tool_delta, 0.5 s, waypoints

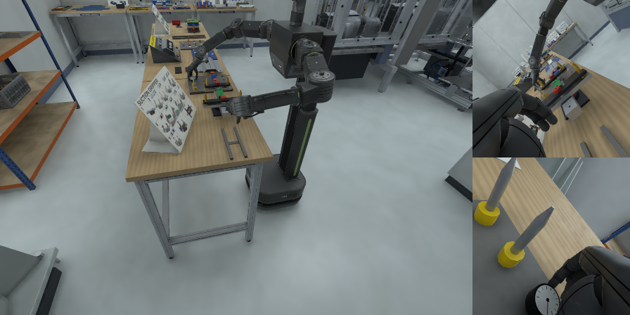R -305 675 1591, 0 100 -1, -82 -1 -58, 26, tips 13 13 104, 13 66 105, 5 37 62, -9 34 55, -18 33 50. L 10 524 849, -8 94 33, 23 34 -91, 52, tips 13 -7 105, 20 -71 106, 6 -72 105, -9 -34 55, -18 -33 50. Base. Camera 1595, 1 67 74, 100 -2 0

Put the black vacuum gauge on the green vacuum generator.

R500500500500500500478t500513498i501485498m500500497r500500498l501500498 L500500500500500500501t500500500i500500500m500500500r500500500l500500500 B500500500
